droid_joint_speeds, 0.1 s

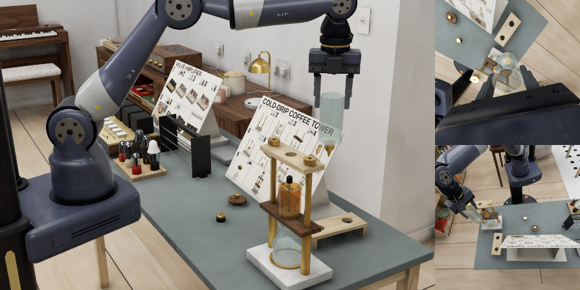R joints 42 49 37 0 95 -78, 498 -397 403, 0 0 -100, 58 -81 0, 55. Torso joints 573. Base. Camera -497 -1098 762, 63 69 -36, 73 -68 -2

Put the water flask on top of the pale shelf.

[0.12, -0.37, 0.30, 0.00, 0.07, -0.12, 0.55, 0.000, 0.000, 0.000, 0.00]
